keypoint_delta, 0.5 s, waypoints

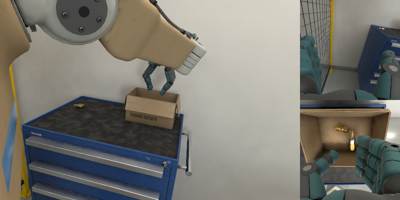R 69 228 882, 2 100 9, 97 0 -23, 45, tips 0 -43 181, 43 27 183, 14 27 183, -14 27 183, -43 27 183. L -881 385 401, 23 7 97, 96 -18 -21, 156, tips 0 97 180, 43 -93 183, 14 -93 183, -14 -93 183, -43 -93 183. Camera 1381, 3 32 95, 99 -11 0

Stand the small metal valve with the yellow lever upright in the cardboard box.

R429480442525480576525477575t500500500i500500500m500500500r500500500l500500500 L500500499500500501500500501
